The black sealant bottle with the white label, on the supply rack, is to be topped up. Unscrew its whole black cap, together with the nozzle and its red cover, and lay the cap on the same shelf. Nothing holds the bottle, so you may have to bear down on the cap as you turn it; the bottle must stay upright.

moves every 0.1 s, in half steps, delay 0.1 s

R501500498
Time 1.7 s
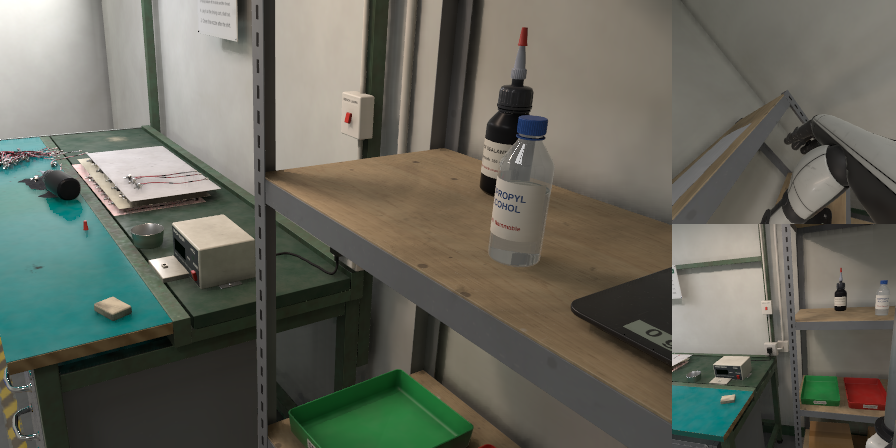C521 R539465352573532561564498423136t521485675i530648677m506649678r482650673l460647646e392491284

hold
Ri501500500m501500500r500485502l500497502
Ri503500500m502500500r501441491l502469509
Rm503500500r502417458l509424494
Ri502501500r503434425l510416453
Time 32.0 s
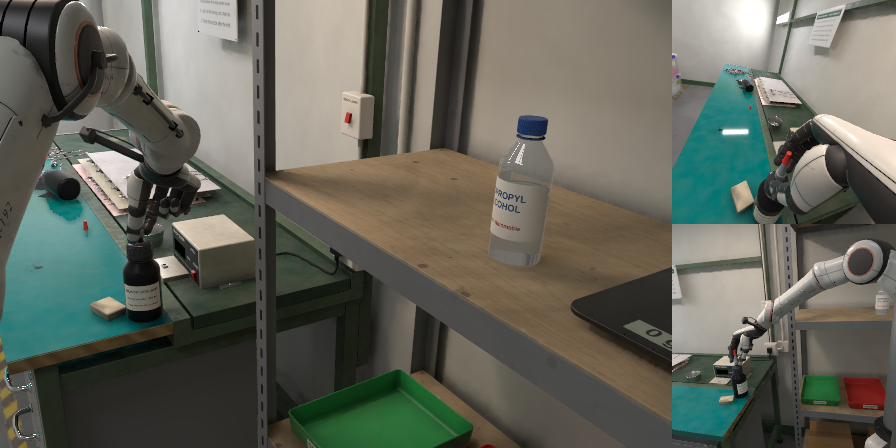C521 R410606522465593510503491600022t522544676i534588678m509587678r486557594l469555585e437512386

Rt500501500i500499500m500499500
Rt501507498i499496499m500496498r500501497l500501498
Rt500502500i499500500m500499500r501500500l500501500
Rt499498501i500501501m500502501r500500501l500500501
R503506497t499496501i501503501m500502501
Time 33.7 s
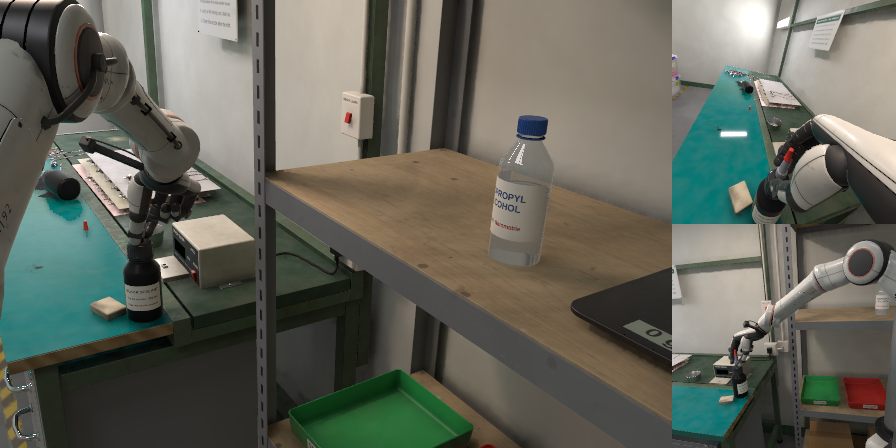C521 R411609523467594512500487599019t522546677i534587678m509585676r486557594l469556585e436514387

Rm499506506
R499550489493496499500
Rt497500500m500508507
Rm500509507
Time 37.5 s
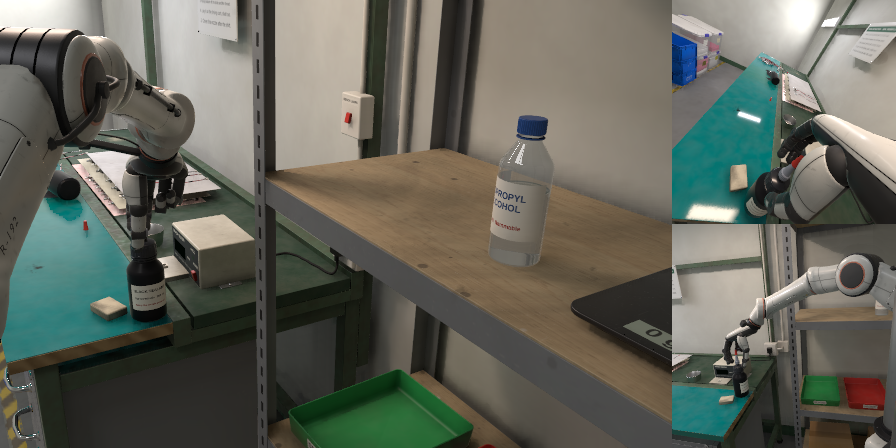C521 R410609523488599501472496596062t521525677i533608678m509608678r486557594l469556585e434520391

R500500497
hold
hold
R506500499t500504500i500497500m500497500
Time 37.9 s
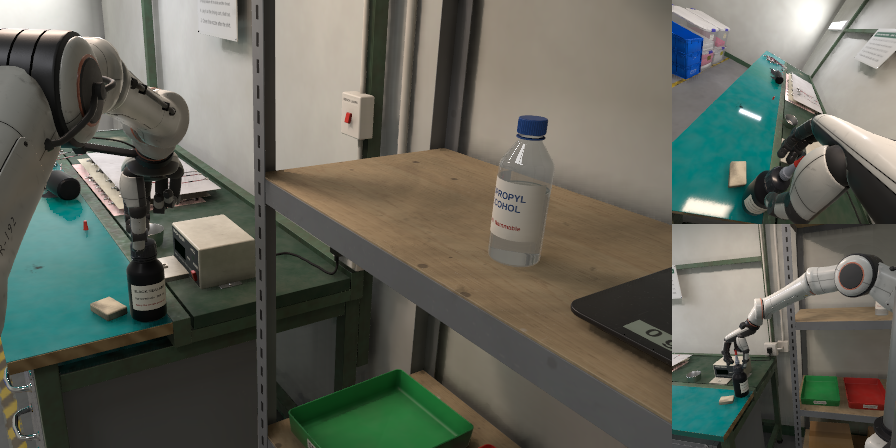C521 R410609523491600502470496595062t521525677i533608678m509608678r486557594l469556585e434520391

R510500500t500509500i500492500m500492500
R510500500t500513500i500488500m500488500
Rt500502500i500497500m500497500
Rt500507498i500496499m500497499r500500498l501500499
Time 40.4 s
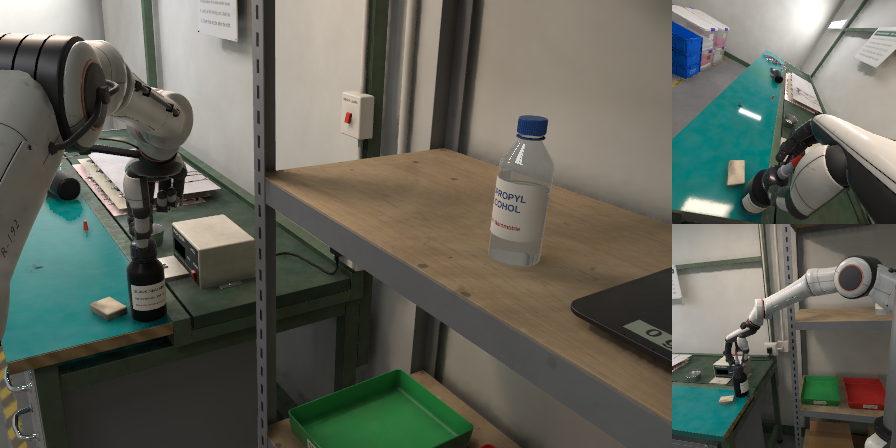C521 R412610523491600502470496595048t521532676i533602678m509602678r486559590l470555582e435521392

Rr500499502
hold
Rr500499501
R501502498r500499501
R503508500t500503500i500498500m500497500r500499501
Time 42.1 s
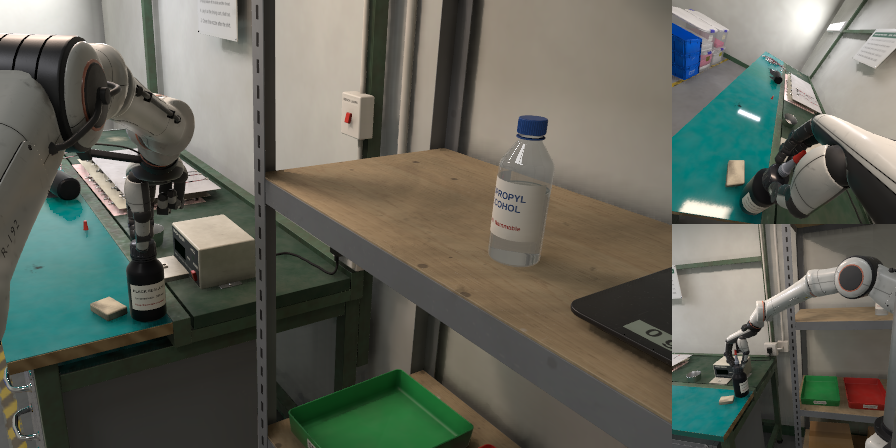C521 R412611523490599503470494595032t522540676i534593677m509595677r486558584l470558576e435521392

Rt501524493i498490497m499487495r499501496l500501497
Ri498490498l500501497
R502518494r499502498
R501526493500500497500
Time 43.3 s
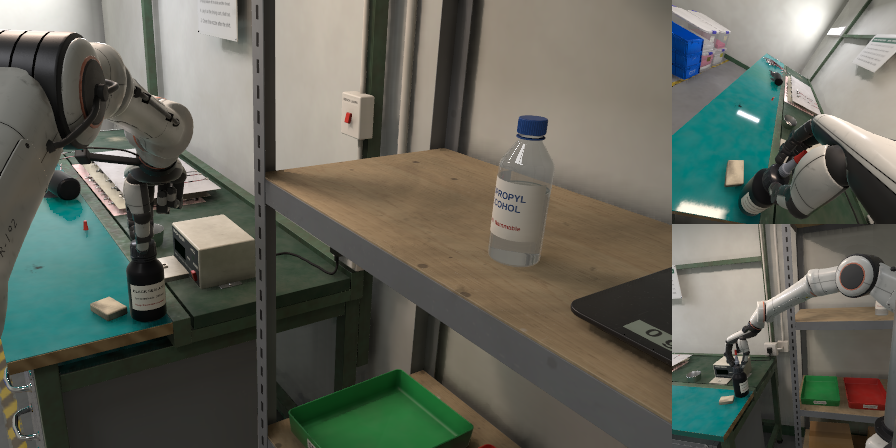C521 R412612523490599506466491594032t523541675i533594677m508594677r485560580l469559573e435520391

hold
R499546489
hold
R499548489494498498500
R500550487497490497500
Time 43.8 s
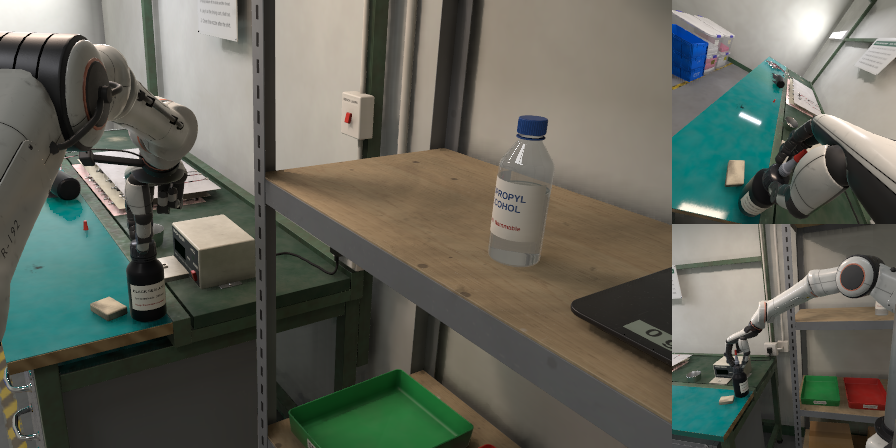C521 R412612523490599506466491594032t523541675i533594677m508594677r485560580l469559573e435521392

R500554487498484499500
R502556488496488499500
hold
hold
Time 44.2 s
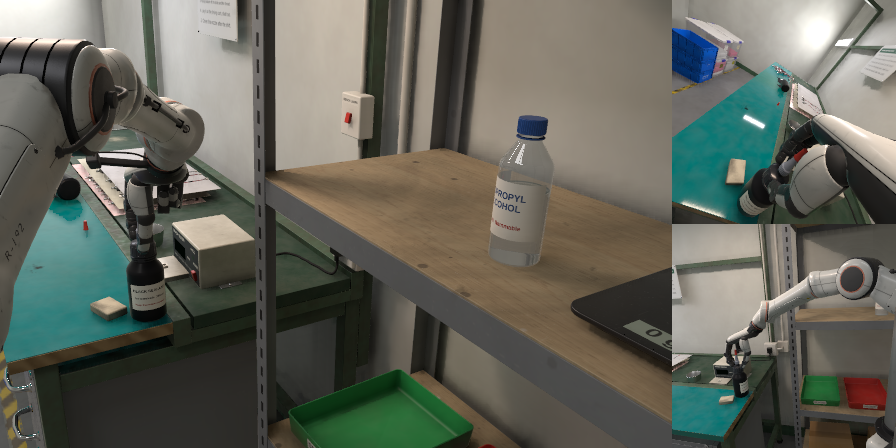C521 R412612523490599507460490591032t525541675i533595677m508594677r485560580l469559573e437522392

R500556487496490499500
R500558487496484499500
R500560487494488498500
Rt498523494i499487497m500488497r500501499
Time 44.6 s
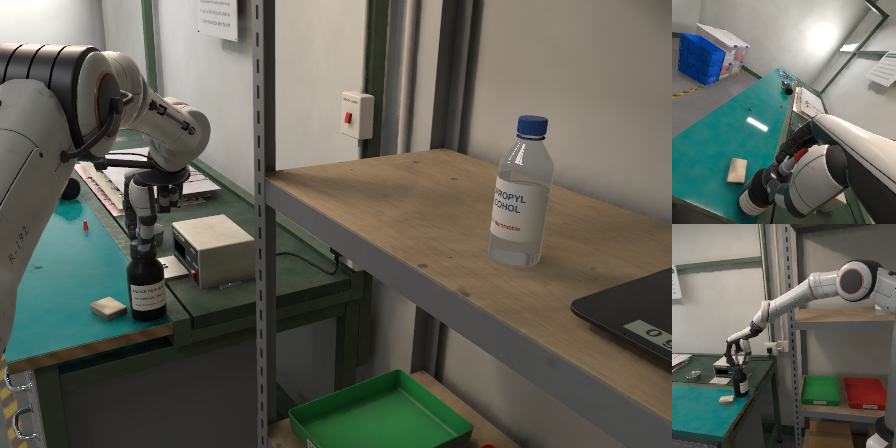C521 R412612523489599507454489588032t527542675i533596678m508594677r485560580l469559573e438524393

hold
hold
R500560487494488498500
R502560488494480498500
hold
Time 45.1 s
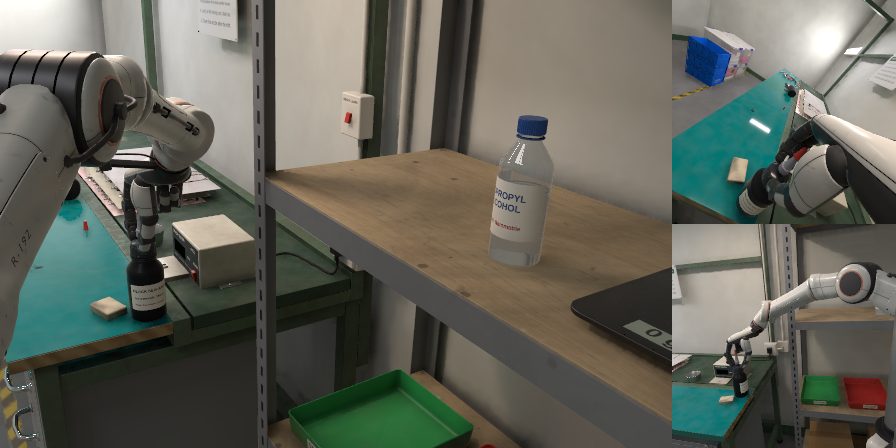C521 R413612523489599506448489585032t529542675i533596678m508594677r486561579l469559572e439526394

R500560487493494496500
hold
hold
R500562487493488496500
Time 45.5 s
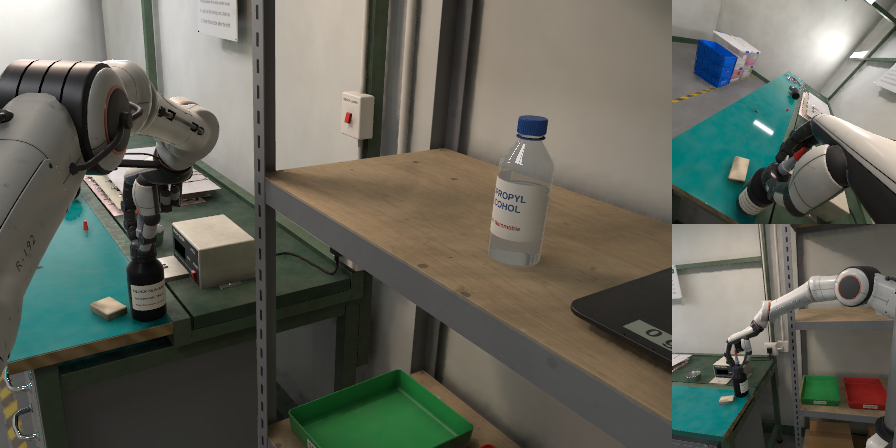C521 R413612523489599506447489584031t529542675i533596678m508594677r486561579l469559572e439527394

R502562488494480495500
hold
hold
hold
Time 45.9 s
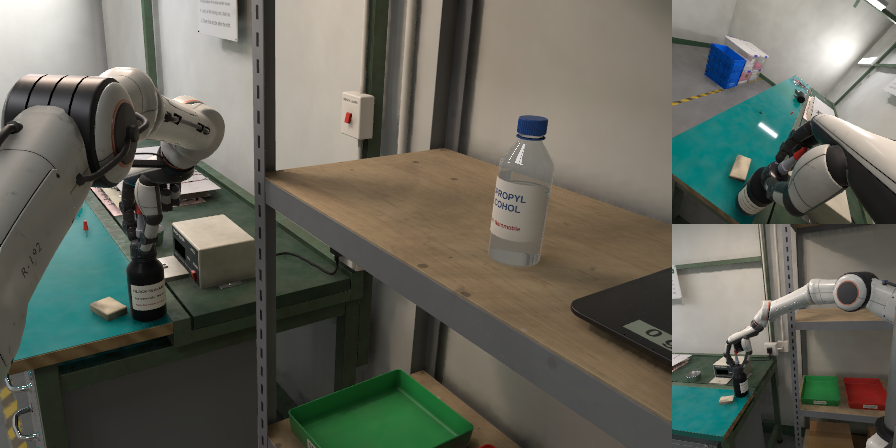C521 R413612524489599506441489580031t532543675i534597678m507593677r486561579l469559572e440530396

R500562487494486495500
R502564488494480495500
R502564488494484495500
hold
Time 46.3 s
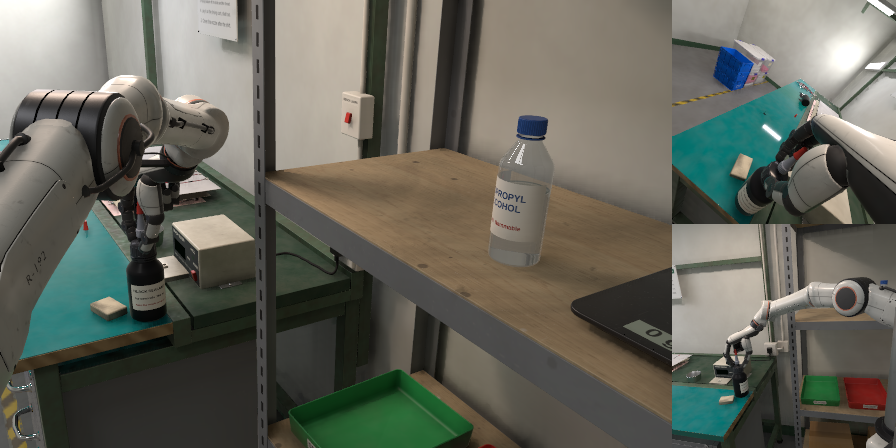C521 R413612524490599505435490575031t534543675i534597678m507593676r486561579l469559572e440535398

hold
R502562488495488496500
R502564488495480496500
R502564488494484495500
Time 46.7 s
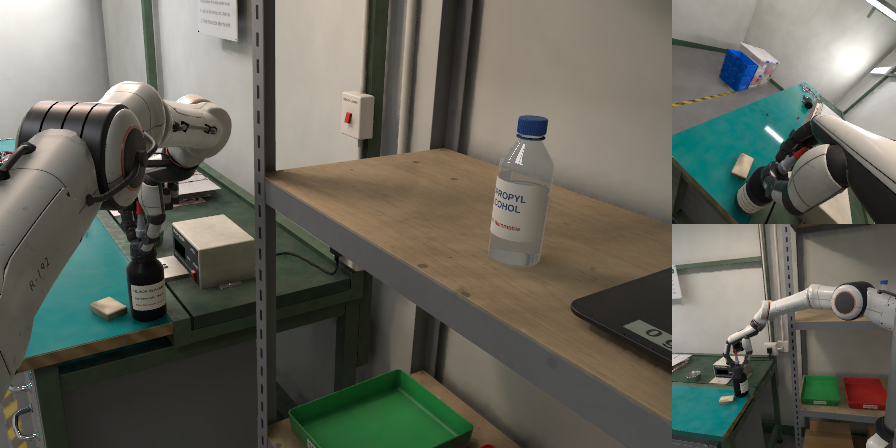C521 R413612524490599505430489571030t536543675i534598678m507592676r486561579l469559572e441539399

hold
hold
R503564487497488495500
R502564488499482492500
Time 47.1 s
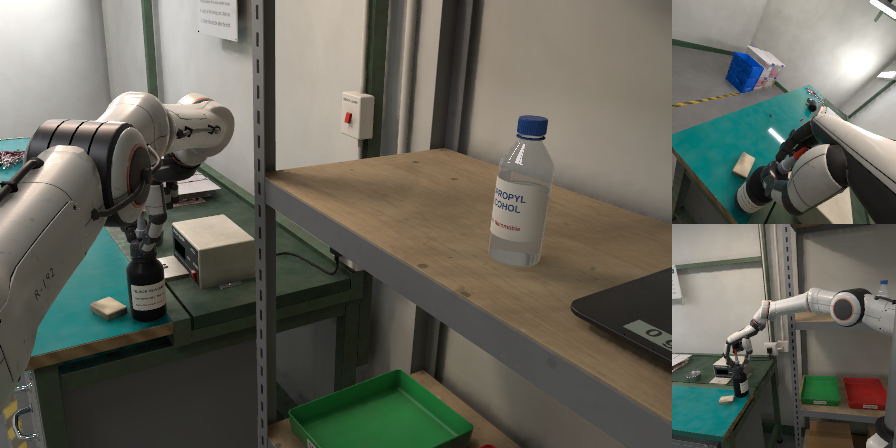C521 R413612524491599505427490568030t536544675i534598678m507592676r486561579l469559572e441543400

hold
R503564487497492495500
hold
hold
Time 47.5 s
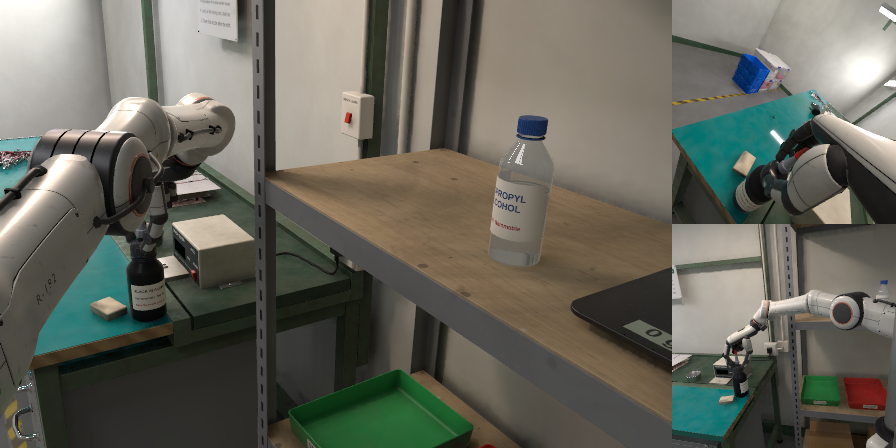C521 R413612524492599507424490565030t537544674i534599678m507592676r486561579l469559572e441544400

R502564488498490493500
R503566487499482492500
R503566487498486493500
R505566488497492495500
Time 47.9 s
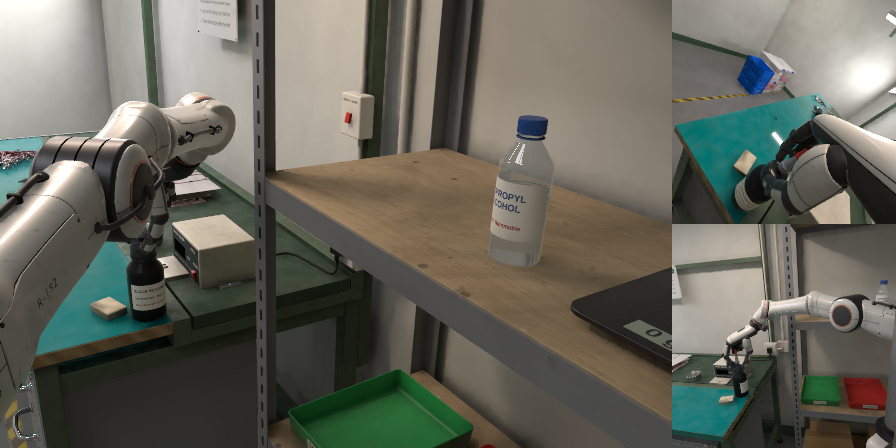C521 R413612524494599509420490560029t537545674i534599678m507592676r486561579l469559572e441546400

hold
hold
R503566487499488492500
R503566487503482490500
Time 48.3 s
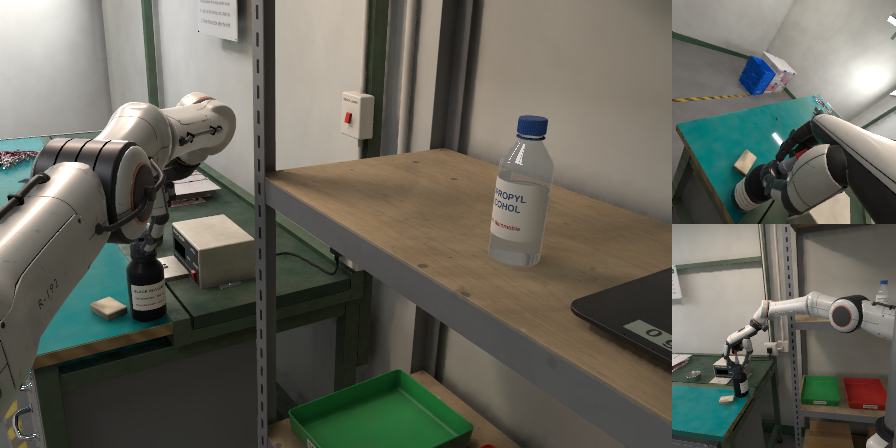C521 R413612524494599510419490557029t537545674i534599678m507593676r486561579l469559572e441546400

hold
hold
hold
R503566490501488493500
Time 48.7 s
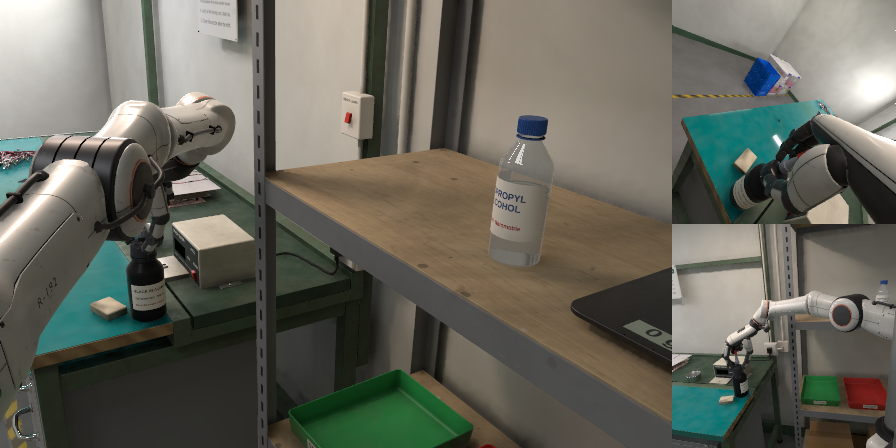C521 R413612524495599512416490554029t537545674i534599678m507593677r486561579l469559572e441546400

R503566487503482490500
R505566488502486491500
R503566490
hold
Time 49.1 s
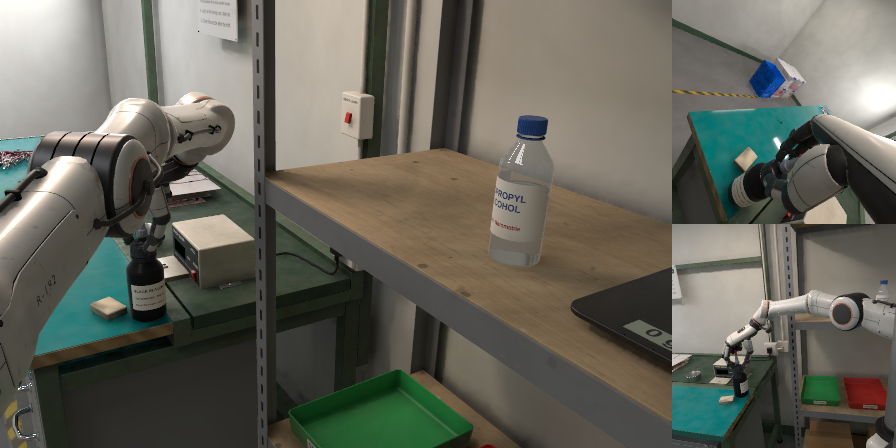C521 R413612524497599516413490548029t537546674i534600678m507593677r486561579l469559572e441544400

hold
R502560491490506500500
R499552492486516501500
R498542493485520503500
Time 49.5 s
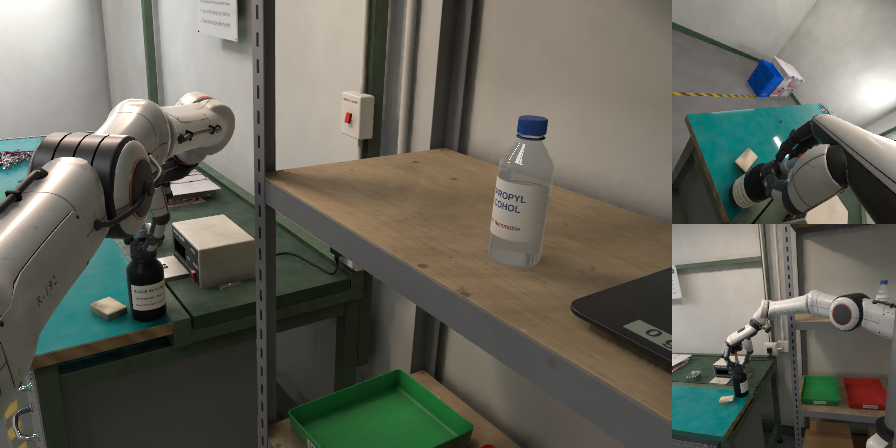C521 R413612524496599512416490554030t534545674i534599678m507594677r486561579l469559572e441544400

R497530495486522504500
R497516495488522505500
R495504496488522505500t495516495i498488497m501491497
R497502497t500506498i499497499m500497499
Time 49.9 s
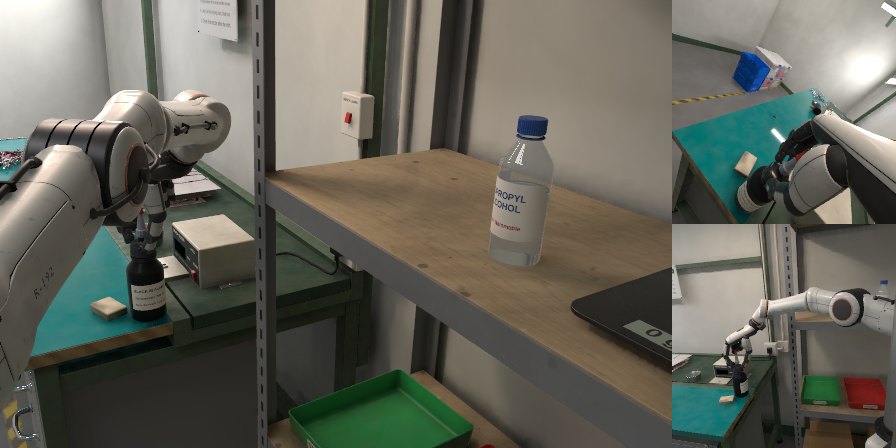C521 R412612524492600503428492569032t528542676i534596678m507594677r486561579l469559572e440541399

R498502496499504502500t504501499i500502500m499500500
Rt504501499i500504500m500501500
Rt502500500i500503500m500502500
Rt501499500i500503500m500503500
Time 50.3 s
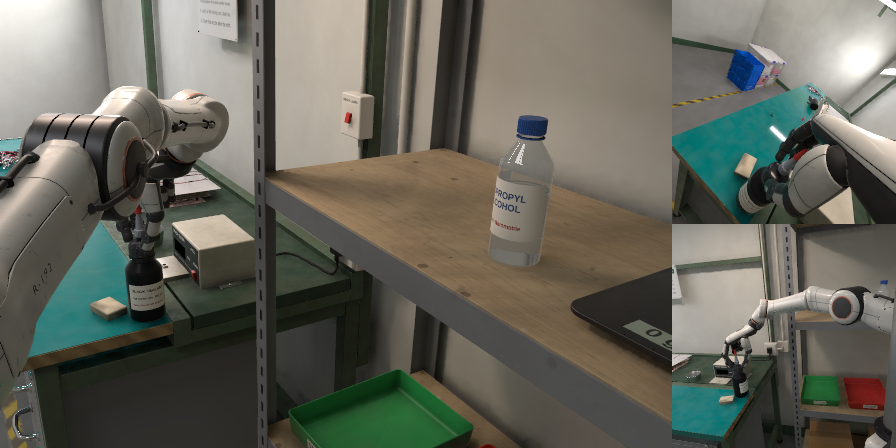C521 R412612524492600503429492570036t531540675i534600678m507596677r486561579l469559572e440540399

Rt499494500i500505500m500507500r500499502l500499502
Rt494488501i500506500m501510501r500496504l500500504
Rt492488501i499504500m502507501r500498508l500499505
Rt493493501r500499506l502496506
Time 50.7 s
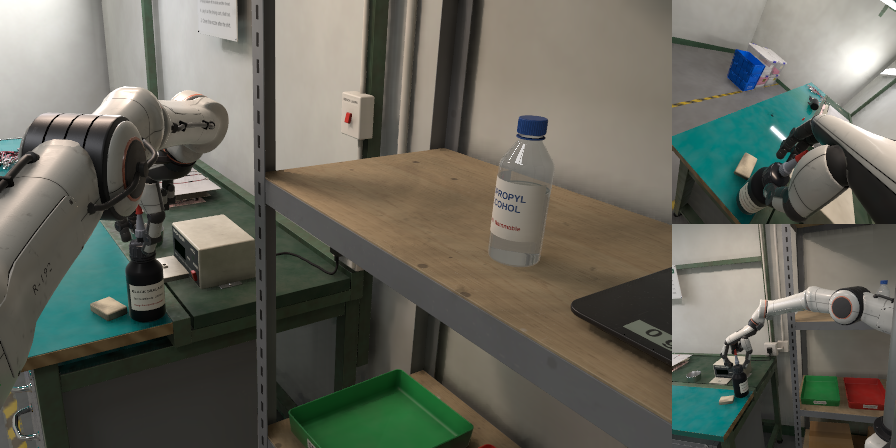C521 R412612524492600503429492570055t526529676i534606678m508605678r486557584l469559576e440540399

Rm501501500r500500504l501497507
Rt498500500r500500503
R501498496500502500500r500500503
R501498496500512500500t499500500r500500503l501500502
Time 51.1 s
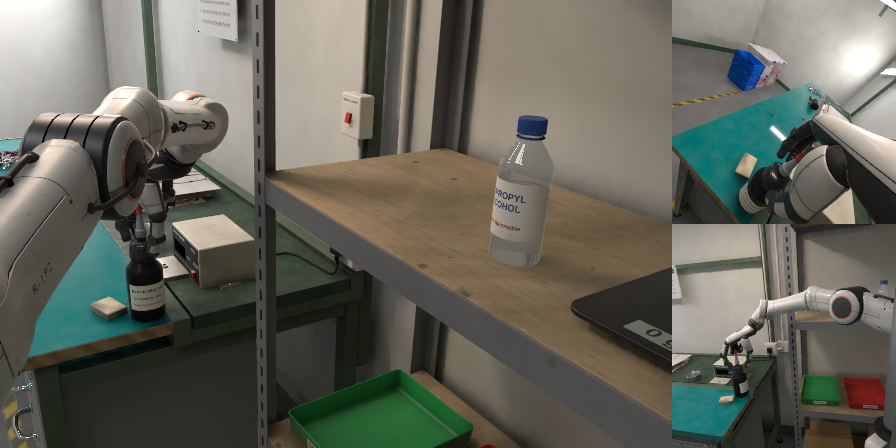C521 R412612524492600502430493571058t522527676i534606678m509606678r486558590l469556583e440539399

R501496496499524502500r500500503
R501496496497530503500r500500503
R503496497499532504500
R503496497499532504500
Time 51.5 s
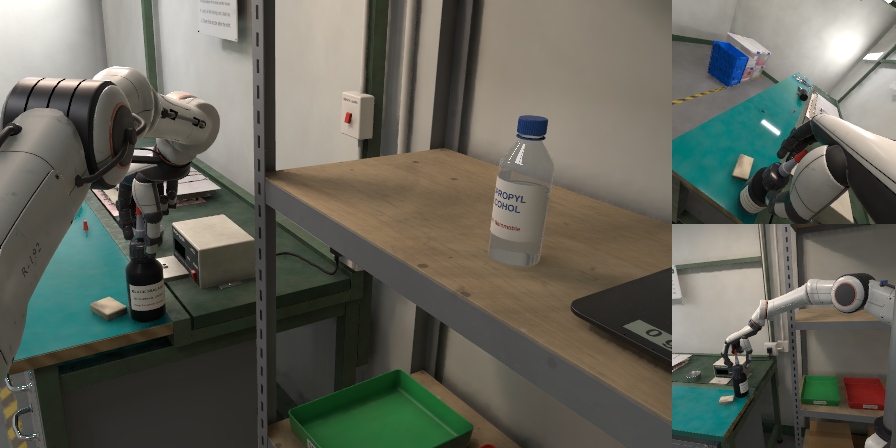C521 R412612523490599503446492584058t522527677i534606678m509606678r486557593l470556584e438528395

R503496497498532506500
R503496497496532507500
R503496497496532507500
R503496497498530509500
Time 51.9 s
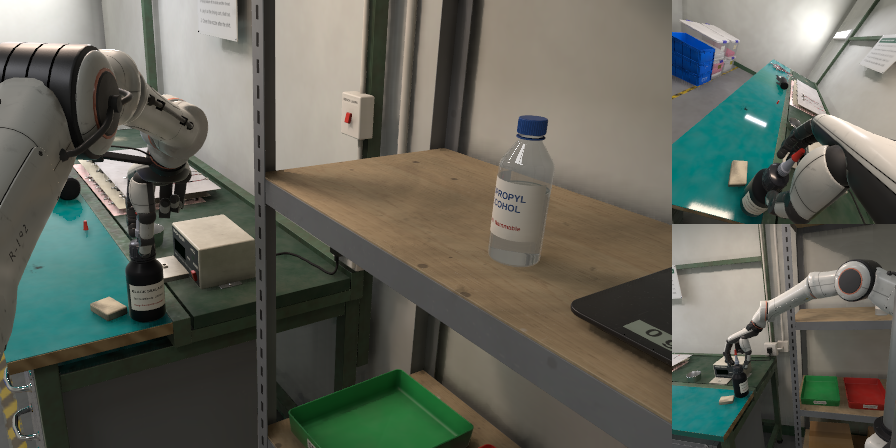C521 R412611523484599503472493596058t522527677i534606678m509606678r486557594l470556584e437521392

R504496495500528510500
R504496495498526509500
R503498497499522507500
R503498497500512503500
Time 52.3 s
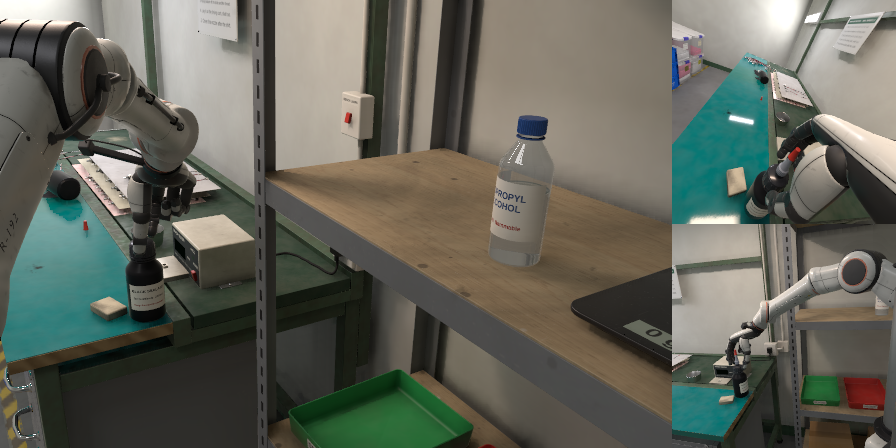C521 R412611523479598505489492599058t522527677i534606678m509606678r486557594l470556584e436517389

R503498497
hold
hold
R498500496t500503500i500497500m500497500
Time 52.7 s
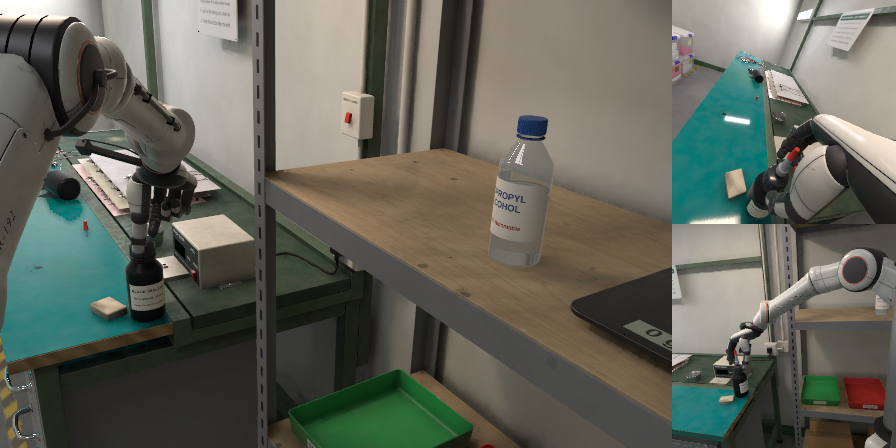C521 R412611523479598506491492599058t522527677i534606678m509606678r486557594l470556584e435517389

Ri500498500m500499500
Rt500512498i500494499m500495499r500500497l500500498
Rt500504500i500496500m500496500r500499500l500500501
Rt500506500i500491500m500491500r500500501l500500501
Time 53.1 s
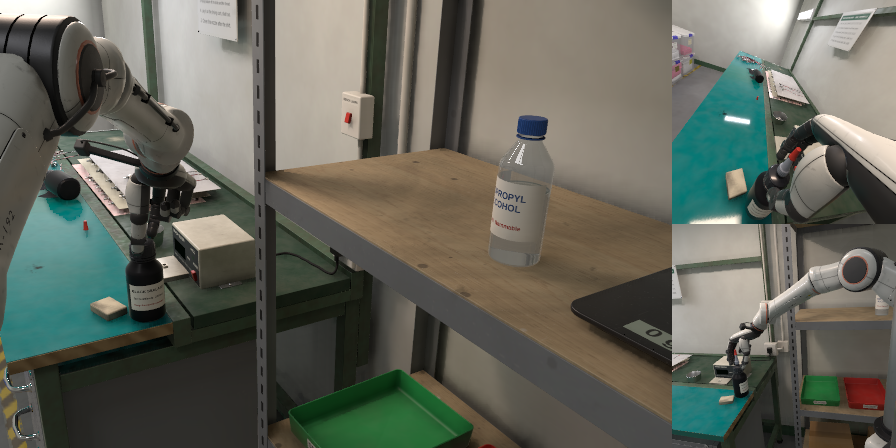C521 R412611523479598506491492599044t522535676i533600678m509601677r486557592l470555584e435517389

Rt500507501i500490501m500489501
Rt500502500i500497500m500497500
Rt500509498i499497499m500497498r500500498l501500498
R501500496t501519494i499493497m500492496r500500496l501501496
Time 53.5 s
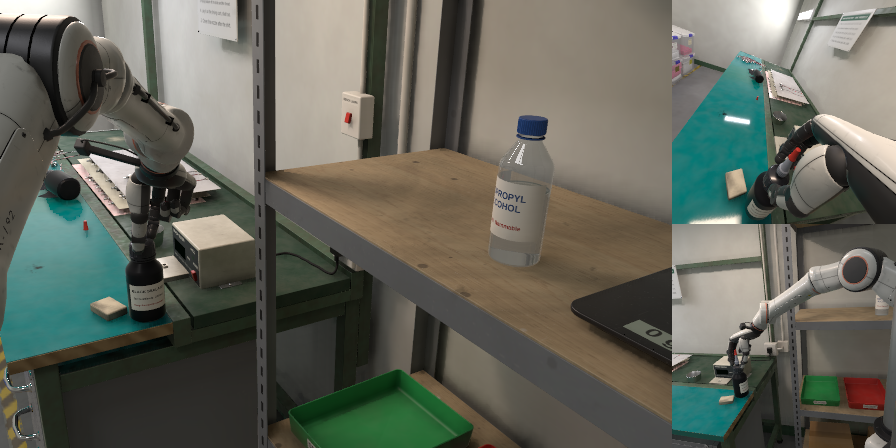C521 R412611523479598506491492599035t522538676i533594678m509596678r486557593l470556584e435517389

R501500496t502524493i499489497m500489496r500500496
R501510496m500489496r500500496l501501496
R501520493t502523494i498488497m500486496r500500496l501501497
R500528490r500501496l501501497
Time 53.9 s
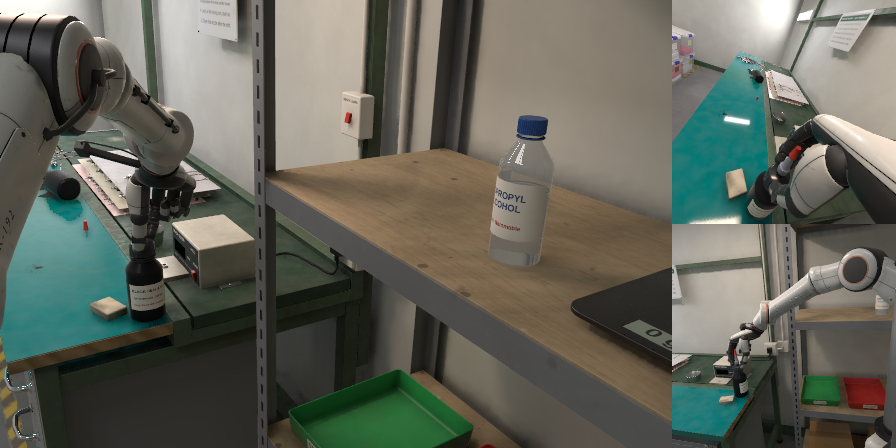C521 R412611523479597507491491599032t522541676i534592677m509595677r486557587l470557579e435516389

R500536490r500501496l500501497
R499538492t502524493m499487496r500501496l500500497
Rr499501496l500501497
hold
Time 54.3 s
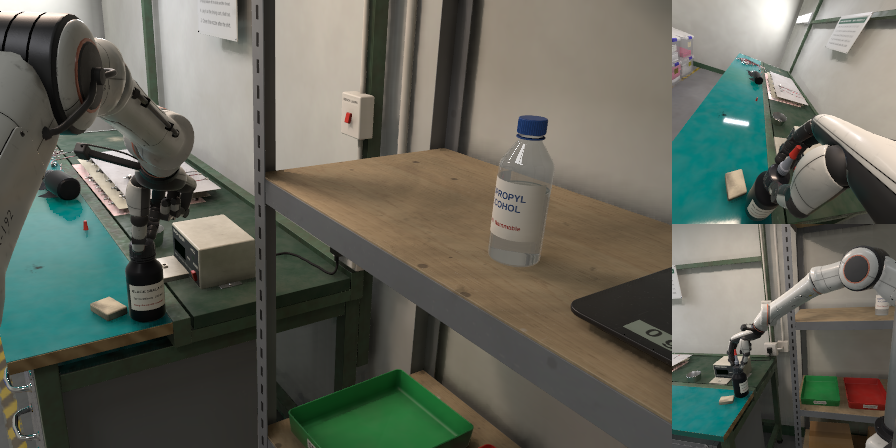C521 R412612523478597508491490599032t522541676i533592677m509595678r486558583l470558575e435516389

Rr499501497l500501497
R500538490496498499500
R499542489495490493500r500502498
R496546489496482489500
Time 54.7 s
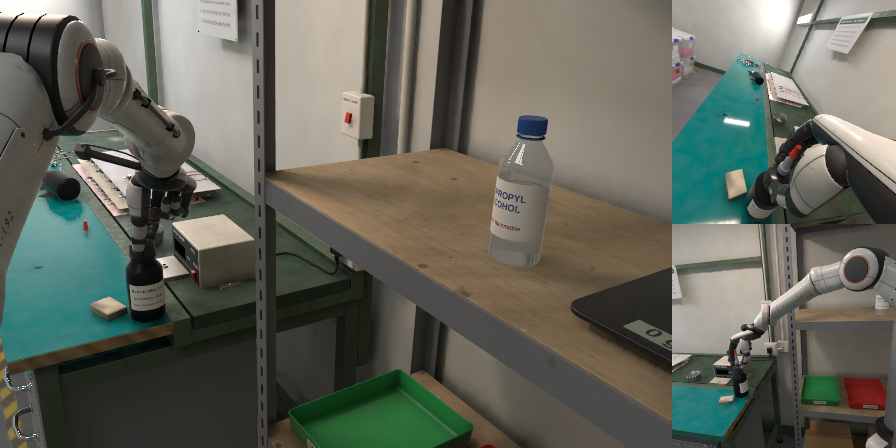C521 R412612523480598507487490599032t523541676i533593677m508595677r486559580l469559572e435517389

R497548487496484492500
hold
R497548487494498498500
hold
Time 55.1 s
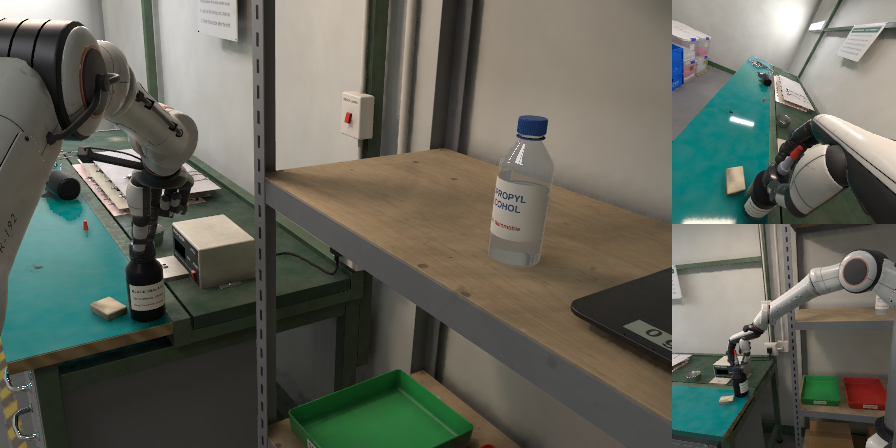C521 R412612523482598507481489598032t525541676i533593677m508595677r486560579l469559572e436518390

hold
R497552487495486491500
R497554487496474486500
R497554487495480491500
